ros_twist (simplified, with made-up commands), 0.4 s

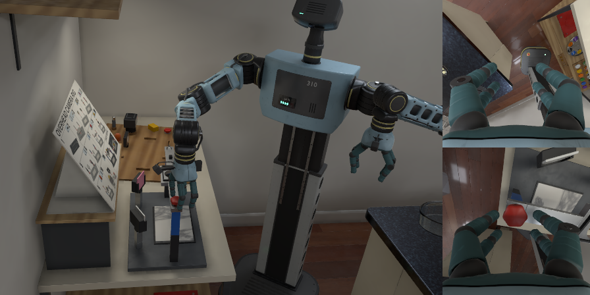R 602 -173 253, 0 -1 -100, -64 -77 1, 52, tips 19 -34 131, 19 34 131, -19 34 131, -19 -34 131. L 361 301 400, 0 0 -100, 0 -100 0, 60, tips 19 38 131, 19 -38 131, -19 -37 131, -19 38 131. Base. Camera 1510 353 978, -81 -37 -46, -46 89 9

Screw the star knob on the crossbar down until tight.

right_twist: {linear: {x: -0.007, y: -0.032, z: -0.003}, angular: {x: 0.02, y: 0.01, z: 1.73}}
right_gripper: {position: 0.052}
right_thumb: {thumb_x: 0.000, thumb_y: 0.000, thumb_z: 0.000}
right_index: {index_x: 0.000, index_y: 0.000, index_z: 0.000}
right_middle: {middle_x: 0.000, middle_y: 0.000, middle_z: 0.000}
right_ring: {ring_x: 0.000, ring_y: 0.000, ring_z: 0.000}
left_twist: {linear: {x: 0.000, y: -0.001, z: 0.000}, angular: {x: 0.00, y: 0.00, z: 0.00}}
left_gripper: {position: 0.060}
left_thumb: {thumb_x: 0.000, thumb_y: 0.000, thumb_z: 0.000}
left_index: {index_x: 0.000, index_y: 0.000, index_z: 0.000}
left_middle: {middle_x: 0.000, middle_y: 0.000, middle_z: 0.000}
left_ring: {ring_x: 0.000, ring_y: 0.000, ring_z: 0.000}
cmd_vel: {linear: {x: 0.000, y: 0.000}, angular: {z: 0.000}}
